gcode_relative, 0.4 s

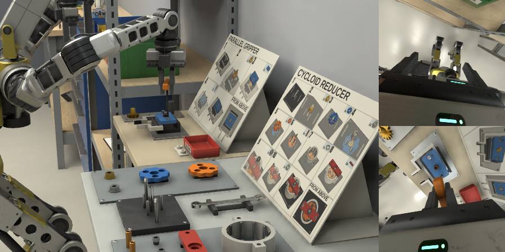R 433 -376 138, 0 0 -100, 89 -46 0, 17. L 255 114 224, 0 0 -100, 0 -100 0, 110. Base. Camera -194 -2085 584, 36 89 -29, 92 -38 -1

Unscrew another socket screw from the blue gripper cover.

T1 G91 G1 X1.2 Y-0.3 Z0.0 A0.3 B0.1 C25.8 S0.4
